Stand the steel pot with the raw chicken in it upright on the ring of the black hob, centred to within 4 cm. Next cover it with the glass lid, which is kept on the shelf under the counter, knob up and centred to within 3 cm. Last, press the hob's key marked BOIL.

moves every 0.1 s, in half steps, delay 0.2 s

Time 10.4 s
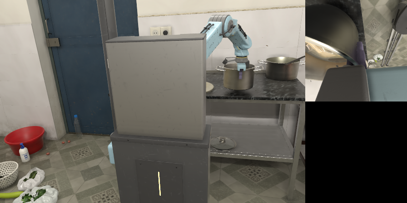C522 R620613608500600502475502403003e574531546

Re504494495
hold
hold
R499490502509500499500
hold
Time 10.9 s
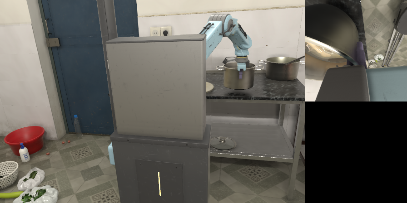C522 R620613607501600503475503403003e574530546

hold
hold
R501482503e500488500
R501466503e500474500
R501450503e502460494
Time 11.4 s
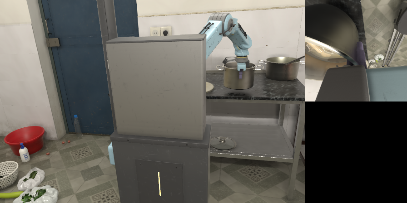C522 R620612607501600503475503403003e574530546

R502454501e504460493
R500466500e506466496
R499474502509500499500e505470497
R499470502e505470497
R502470501e505470497
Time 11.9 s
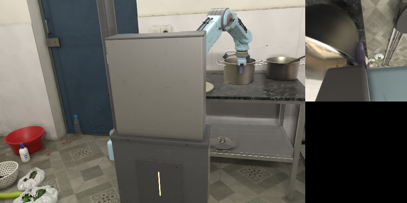C522 R620605607501600503475503403003e573523546

R502470501e507470498
R500468500e508468496
R499466502e508468496
R500468500e505470497
R502472501e505472497
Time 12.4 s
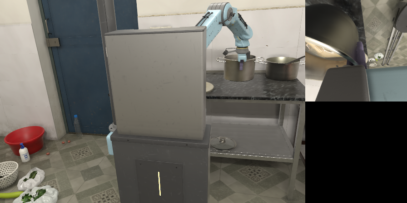C522 R620600608501600503474503403003e573518546

R499474502e507474498
R499474502e507474498
Re508478496
Re509488499
Re505488497
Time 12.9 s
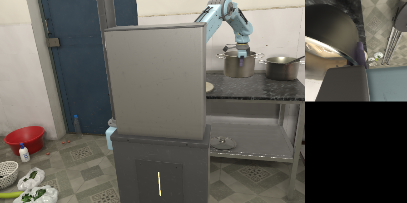C522 R620594608500600504475504403003e573513546

Re506494500
R499488502509498499500e507488498
R502490501
hold
hold
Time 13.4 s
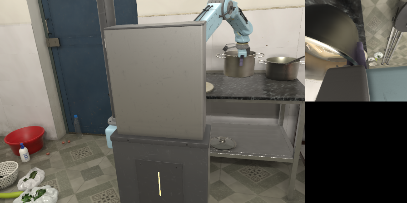C522 R620594608500600504475504403003e573512546

hold
B500503500
B500509500
B500518500
B499528500
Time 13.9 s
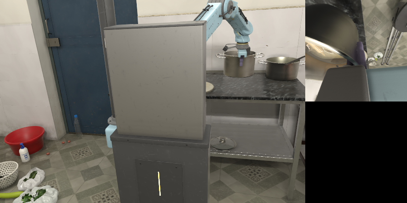C522 R620594608500600504475504403003e572511546

B499538500
B500546500
B499552500
B499557500
B499561500
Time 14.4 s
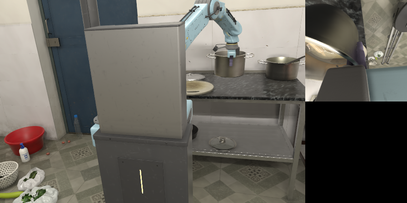C522 R603594611501600504475504403003e556511550

B499565500
B499566500
B499564501
B499562500
B499560500
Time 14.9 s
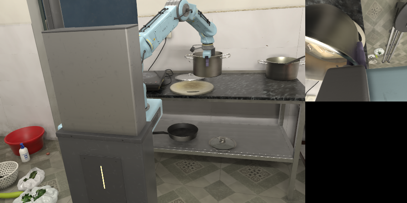C522 R570594619501600504475504403003e523511558

B499553500
B499547500
B500538500
B500530500
B499521500
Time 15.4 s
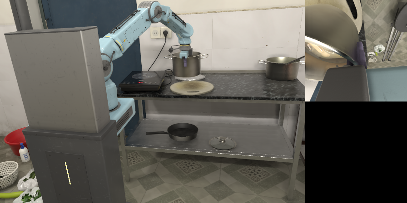C522 R540594627501600504475504403003e493511565

B499511500
hold
hold
hold
hold
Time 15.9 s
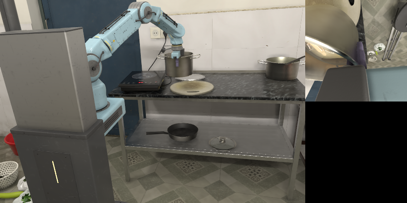C522 R530594629501600504475504403003e483511567

hold
hold
R498490499
R496490501
hold
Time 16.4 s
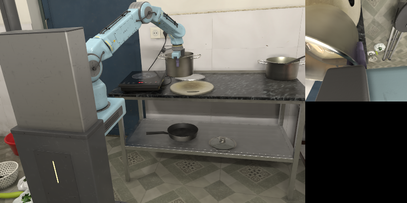C522 R531594629501600504475504403003e484511567

hold
hold
hold
R496492505
R493492508
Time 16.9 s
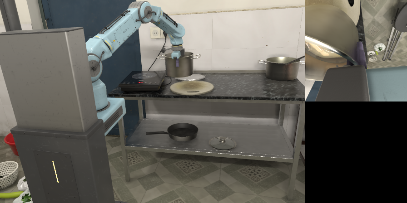C522 R530594628501600504475504403003e483511567

R488490511
R482490515
R477490518
R474490521
R472490522
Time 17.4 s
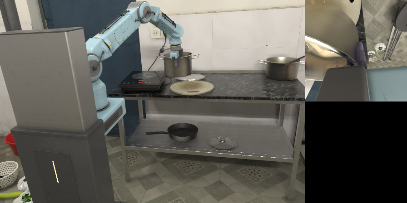C522 R527594630501600504475504403003e482511568

R467490525
R459490529508498501500
R458490532
R457490534
R458490532
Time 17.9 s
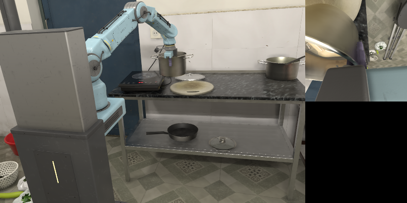C522 R519594636500600504476504403003e477511572

R456490532
R456490532
R460490533
R460488531
R458488532
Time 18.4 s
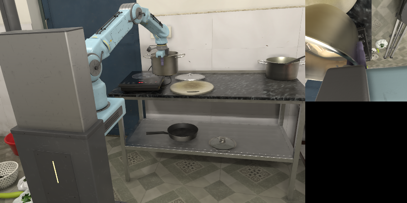C522 R506594645500600504476504403003e470512576

R453490533
R453490533
R456490530
R456490532
R455490536
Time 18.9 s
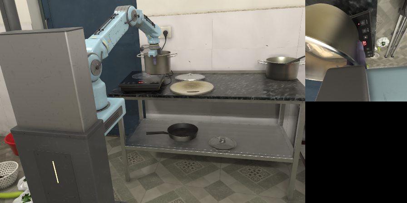C522 R494594653500600504476504403003e463515581

R455492536
R459492535
R459492535
R457492534
R462494534
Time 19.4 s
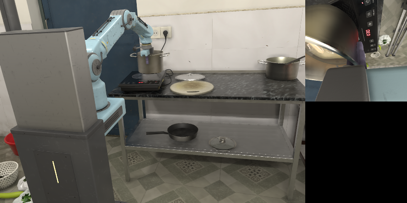C522 R482594662500600504476504403003e456520586

R471500530
R479504527
R480506523
R480502521
R488500517
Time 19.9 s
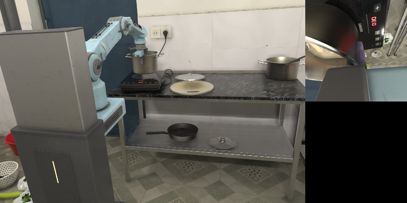C522 R473596670500600504475504403003e451528591

R495498515
R496496511
R497494509
hold
hold
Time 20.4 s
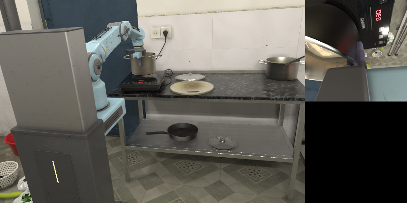C522 R469599673500600504475504403003e449534593

hold
hold
hold
hold
hold
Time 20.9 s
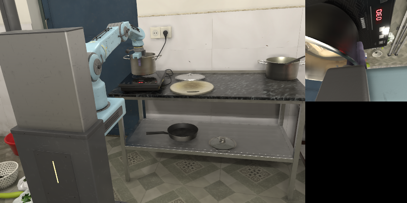C522 R469599673500600504475504403003e449535593

hold
hold
hold
hold
hold
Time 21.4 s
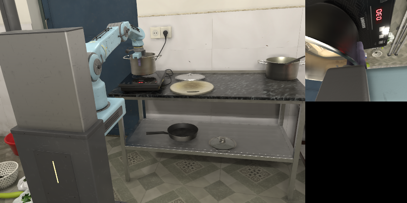C522 R469599673500600504476504403003e449535593

hold
hold
hold
hold
hold
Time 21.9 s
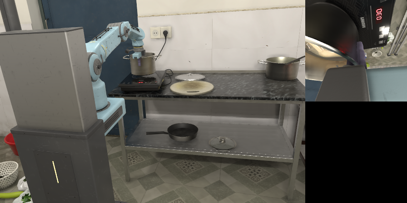C522 R469599673500600504476504403003e449535593

hold
hold
hold
hold
hold
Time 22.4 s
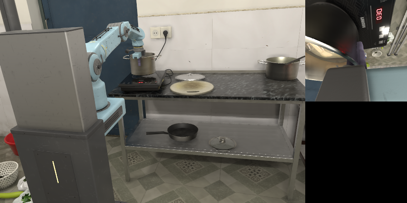C522 R469599673500600504476504403003e449535593

hold
hold
hold
hold
hold
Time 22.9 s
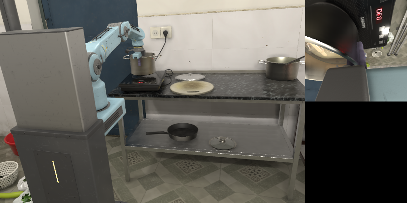C522 R469599673500600504476504403003e449535593

hold
hold
hold
hold
hold
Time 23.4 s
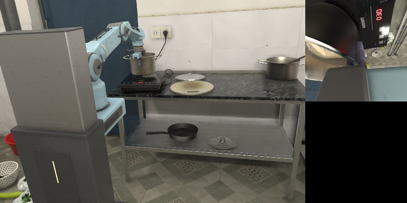C522 R469599673500600504475504403003e449535593

hold
hold
hold
hold
hold
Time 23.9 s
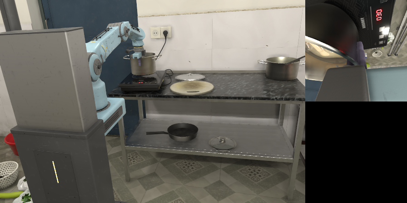C522 R469599673500600504475504403003e449535593

hold
hold
hold
hold
hold
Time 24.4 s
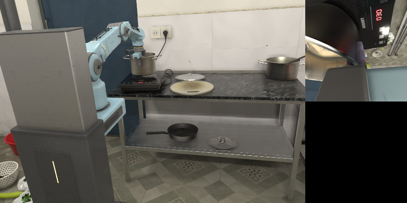C522 R469599673500600504475504403003e449535593

hold
hold
hold
hold
hold
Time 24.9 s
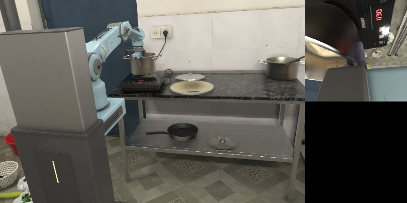C522 R469599673500600504475504403003e449535593

hold
hold
hold
hold
hold
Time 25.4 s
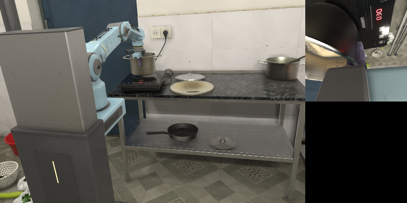C522 R469599673500600504476504403003e449535593

hold
hold
hold
hold
hold
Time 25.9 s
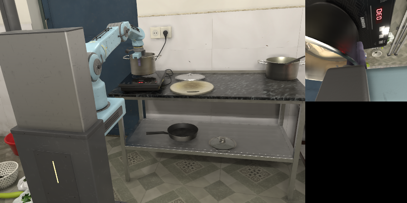C522 R469599673500600504476504403003e449535593

hold
hold
hold
hold
hold
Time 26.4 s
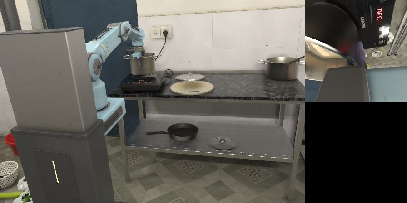C522 R469599673500600504476504403003e449535593

hold
hold
hold
hold
hold
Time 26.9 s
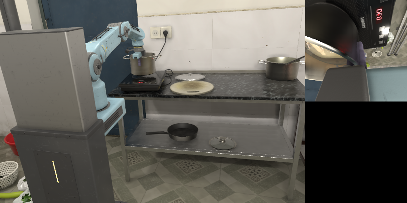C522 R469599673500600504476504403003e449535593

hold
hold
hold
hold
hold
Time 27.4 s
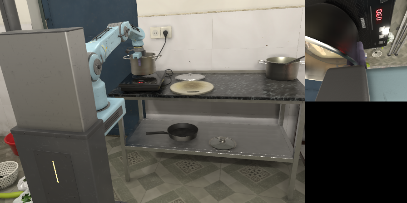C522 R469599673500600504475504403003e449535593

hold
hold
hold
hold
hold
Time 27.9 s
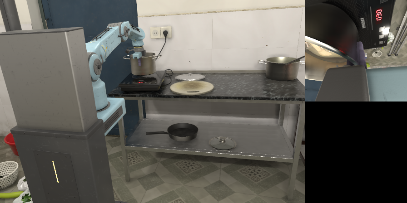C522 R469599673500600504475504403003e449535593

hold
hold
hold
hold
R503492505
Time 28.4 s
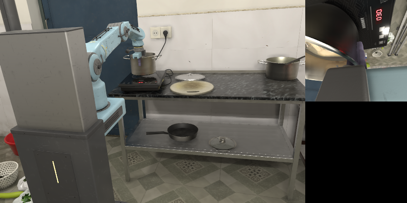C522 R469599673500600504475504403003e449535593

R502494507
R499496510
R501496511
R503496509507500498500
R503496509
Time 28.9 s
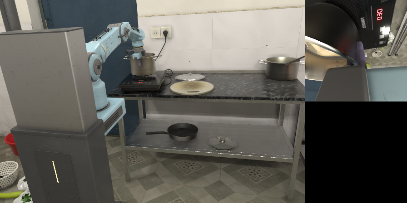C522 R469600674500600504476504403003e449536593

R499498510
R499498510
R501496509507500498500
R505496510
R503498509
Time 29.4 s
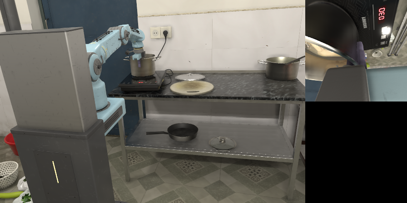C522 R468602675500600504476504403003e449540594

R501498511
R501498509
R504498508
R502498507
R500496506
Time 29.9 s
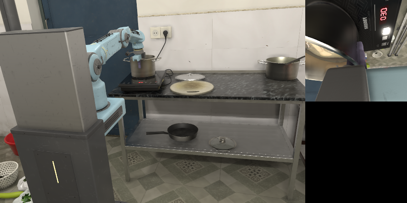C522 R468604675500600503476503403003e449543595

R500496506
R502496507
R504500508
R504504508
R500492500
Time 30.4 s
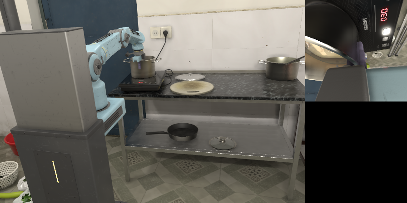C522 R468605675500600504476504403003e449543595

hold
hold
hold
hold
hold
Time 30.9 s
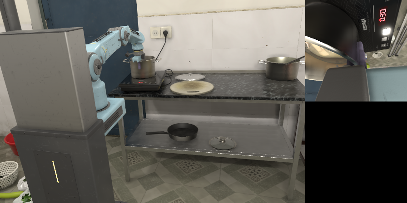C522 R468605674501600503475504403003e448540594

R503494505
R503494505506500500500
R503496505
R503498505504500499500
hold
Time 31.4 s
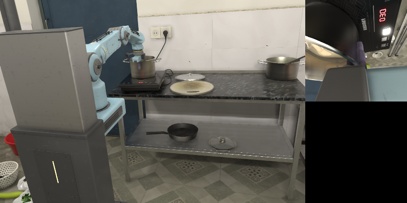C522 R468605674500600503476503403003e449540594

hold
R500492500509500499500
hold
hold
hold
